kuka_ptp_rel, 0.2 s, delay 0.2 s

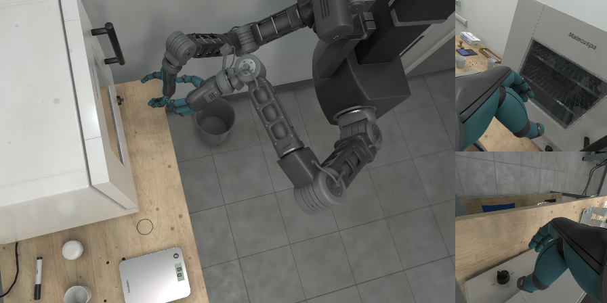R joints 50 0 -22 85 29 -94 -108, 679 -49 1057, 82 -8 -56, -31 77 -56, 60, tips 15 10 124, 21 84 126, 4 84 125, -12 85 122. L joints 126 35 -99 110 59 -83 153, 596 73 1306, 68 -47 -56, -56 -83 1, 52, tips 15 -13 124, 21 -80 125, 4 -81 125, -12 -81 121. Torso joints 339. Base. Camera 608 504 2235, -14 -25 -96, -98 15 10

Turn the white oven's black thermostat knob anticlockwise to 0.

R: PTP_REL {A1 -4.96, A2 4.75, A3 -1.94, A4 -0.11, A5 4.92, A6 17.31, A7 -4.41}
R: GRIP(59.8)
L: PTP_REL {A1 -1.20, A2 -7.36, A3 0.16, A4 -9.44, A5 -0.32, A6 1.80, A7 -1.41}
